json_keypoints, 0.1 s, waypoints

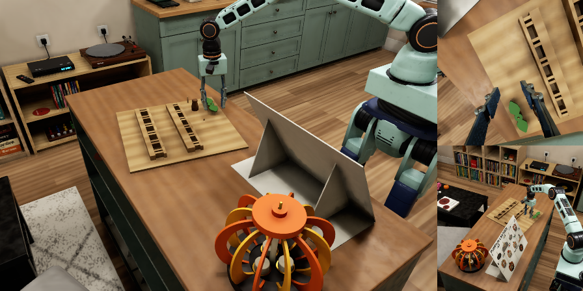R 488 -455 97, -1 4 -100, 92 -38 -3, 55. Base. Camera 1099 521 716, -44 -68 -58, -84 54 0
{"arm": {"points": [489.4, -460.0, 216.9, 453.6, -440.4, 98.0, 522.7, -469.1, 96.1]}, "base": [0.0, 0.0, 0.000]}

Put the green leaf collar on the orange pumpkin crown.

{"arm": {"points": [453.7, -526.9, 202.6, 416.7, -505.8, 84.3, 485.9, -534.0, 81.3]}, "base": [-0.1, 0.4, 0.000]}
